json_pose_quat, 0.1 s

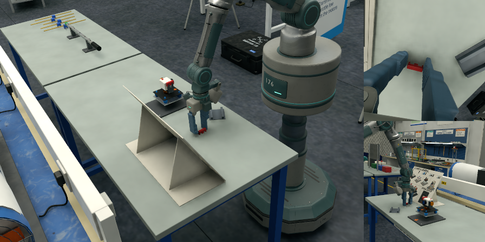R 564 -3 16, 0 0 -100, -100 -7 0, 38. Base. Camera 1262 1044 915, -41 -72 -56, -83 55 -9
{"arm": {"position": [0.564, -0.003, 0.016], "rotation": [0.000, -0.733, 0.680, 0.002], "gripper": 0.038}, "base": [0.000, 0.000, 0.000]}

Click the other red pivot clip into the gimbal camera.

{"arm": {"rotation": [0.001, -0.733, 0.680, 0.002], "gripper": 0.034}}
